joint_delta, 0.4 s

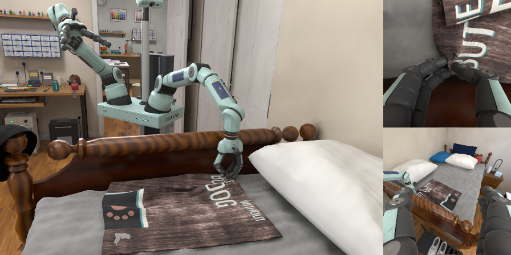R joints -10 52 56 52 -38 54 44, 709 242 1450, 30 87 -39, 94 -33 0, 152, tips 0 -92 177, 15 91 178, -15 91 178. L joints 52 49 -6 53 -29 73 62, 456 816 907, -1 0 -100, 70 -72 -1, 2, tips 0 20 174, 15 -10 175, -15 0 176. Torso joints 578. Camera 1598 1186 1526, -85 -42 -32, -46 89 5

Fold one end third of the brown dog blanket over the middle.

R501499500502500499500500t500500500i500499500m500500500 L496487498510499504500498t500479491i500512494m500518491
